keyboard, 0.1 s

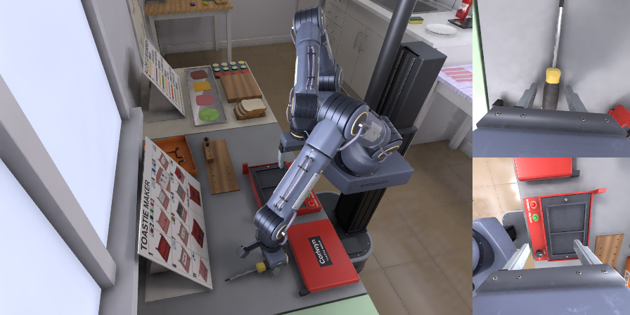R 195 701 718, 0 100 0, -98 0 -20, 90. L 96 851 431, 6 100 2, -35 0 94, 56. Base. Camera 1691, -1 69 73, 100 1 0

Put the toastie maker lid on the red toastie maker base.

L> r10 s1
